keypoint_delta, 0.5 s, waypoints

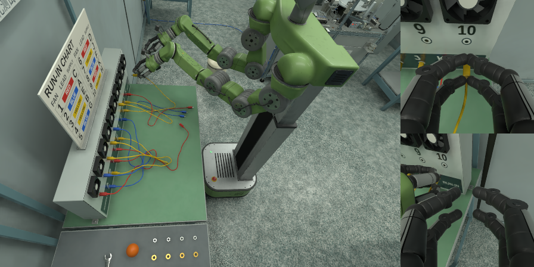R -219 724 1044, -76 56 -34, -40 1 92, 15, tips 18 -16 147, 18 15 147, -18 16 146, -18 -16 147. L -274 777 922, -80 60 -5, -6 -1 100, 0, tips 18 4 146, 18 -5 146, -18 -8 147, -18 7 146. Base. Camera 941, 9 82 56, 99 -11 0

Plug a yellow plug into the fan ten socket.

R501499499502500497498500505t500500500i500500500m500500500r500500500 L499497500500501498501501498t500470478i500544463m500546462r500455463 B500501500
